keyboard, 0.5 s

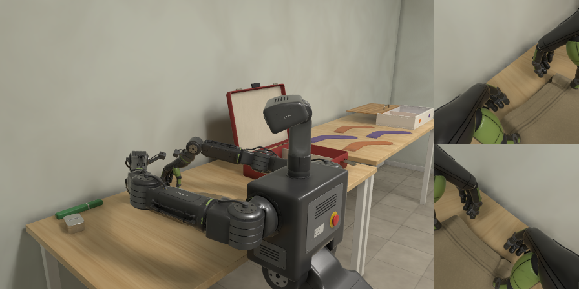R -216 589 1454, -9 98 -15, -85 0 53, 55, tips 15 12 124, 21 82 125, 4 82 125, -13 83 121, -27 85 109. L -312 583 1353, 16 98 10, 56 -1 -83, 56, tips 15 -11 124, 21 -82 125, 4 -82 125, -13 -83 122, -28 -85 109. Base. Camera 628, -1 26 96, 100 2 0

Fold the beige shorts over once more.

R> a2 f23 L> a1 f24 w1
